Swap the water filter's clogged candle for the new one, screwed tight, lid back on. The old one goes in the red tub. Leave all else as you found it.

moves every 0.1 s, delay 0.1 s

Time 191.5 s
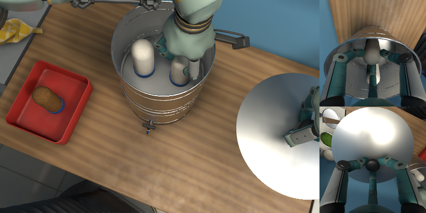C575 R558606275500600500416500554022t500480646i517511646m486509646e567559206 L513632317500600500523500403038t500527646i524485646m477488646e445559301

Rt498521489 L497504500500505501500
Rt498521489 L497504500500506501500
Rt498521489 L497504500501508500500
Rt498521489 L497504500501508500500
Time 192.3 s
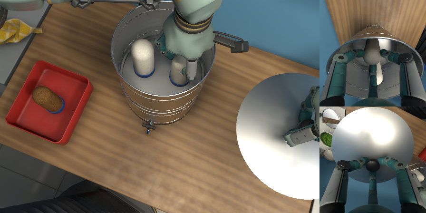C575 R558606275500600500416500554022t500480646i517511646m486509646e567559206 L513632317500600499517499401038t500527646i524485646m477488646e445559301

Rt498521489
Rt498521489
Rt498521489 L498500499
Rt498521489 L498502499
Rt498521489 L498503500500502500500
Rt498521489 L498504500500504500500t499469484i470529476m536516476
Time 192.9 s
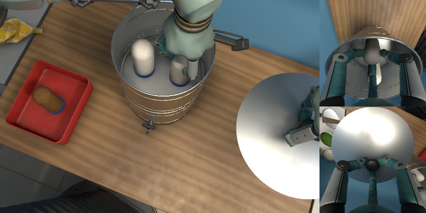C575 R558606275500600500416500554022t500480646i517511646m486509646e567559206 L513632317500600499519499402038t500527646i524485646m477488646e445559301

Rt498521489 L498505500500506500500
Rt498521489 L498505499500507500500
Rt498521489 L498505499500507500500
Rt498521489 L498499500500500500500
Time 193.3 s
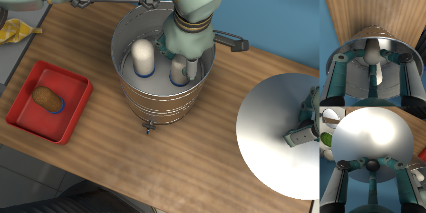C575 R558606275500600500416500554022t500480646i517511646m486509646e567559206 L513632317500600499516499401039t500527646i524485646m476488646e445559301

Rt498521489
Rt498521489
Rt498521489
Rt498521489
